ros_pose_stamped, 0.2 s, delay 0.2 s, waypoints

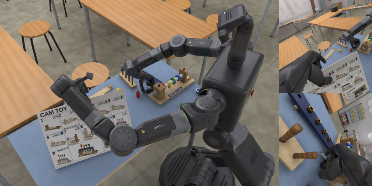R 474 -109 757, -36 14 -92, -21 -98 -7, 38, tips 15 10 124, 15 83 125, 6 43 74, -10 40 66, -22 39 59. L 536 332 1051, -22 -26 -94, -77 64 0, 32, tips 14 -14 125, 15 -80 125, 7 -43 74, -10 -40 66, -21 -39 59. Base. Camera -96 866 1878, 38 -59 -72, -84 -54 0
right_pose: {position: {x: 0.4741, y: -0.1091, z: 0.7569}, orientation: {x: -0.976, y: 0.096, z: 0.189, w: 0.053}}
right_gripper: {position: 0.0380}
right_thumb: {thumb_x: 0.0147, thumb_y: 0.0103, thumb_z: 0.1241}
right_index: {index_x: 0.0146, index_y: 0.0835, index_z: 0.1254}
right_middle: {middle_x: 0.0057, middle_y: 0.0432, middle_z: 0.0740}
right_ring: {ring_x: -0.0102, ring_y: 0.0403, ring_z: 0.0659}
right_little: {little_x: -0.0217, little_y: 0.0387, little_z: 0.0593}
left_pose: {position: {x: 0.5357, y: 0.3324, z: 1.0513}, orientation: {x: 0.416, y: -0.893, z: 0.074, w: 0.157}}
left_gripper: {position: 0.0323}
left_thumb: {thumb_x: 0.0145, thumb_y: -0.0142, thumb_z: 0.1248}
left_index: {index_x: 0.0152, index_y: -0.0795, index_z: 0.1253}
left_middle: {middle_x: 0.0065, middle_y: -0.0434, middle_z: 0.0739}
left_ring: {ring_x: -0.0100, ring_y: -0.0400, ring_z: 0.0659}
left_little: {little_x: -0.0212, little_y: -0.0390, little_z: 0.0595}
base: {forward: 0.0000, left: 0.0000, turn_left: 0.000}

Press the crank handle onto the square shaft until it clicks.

right_pose: {position: {x: 0.4728, y: -0.1076, z: 0.7533}, orientation: {x: -0.976, y: 0.094, z: 0.188, w: 0.054}}
right_gripper: {position: 0.0264}
right_thumb: {thumb_x: 0.0146, thumb_y: 0.0175, thumb_z: 0.1241}
right_index: {index_x: 0.0149, index_y: 0.0761, index_z: 0.1249}
right_middle: {middle_x: 0.0066, middle_y: 0.0434, middle_z: 0.0731}
right_ring: {ring_x: -0.0103, ring_y: 0.0412, ring_z: 0.0660}
right_little: {little_x: -0.0214, little_y: 0.0387, little_z: 0.0593}
left_pose: {position: {x: 0.5359, y: 0.3319, z: 1.0512}, orientation: {x: 0.416, y: -0.893, z: 0.073, w: 0.156}}
left_gripper: {position: 0.0322}
left_thumb: {thumb_x: 0.0145, thumb_y: -0.0143, thumb_z: 0.1248}
left_index: {index_x: 0.0150, index_y: -0.0795, index_z: 0.1256}
left_middle: {middle_x: 0.0066, middle_y: -0.0429, middle_z: 0.0736}
left_ring: {ring_x: -0.0101, ring_y: -0.0404, ring_z: 0.0658}
left_little: {little_x: -0.0206, little_y: -0.0394, little_z: 0.0594}
base: {forward: 0.0000, left: 0.0001, turn_left: 0.001}
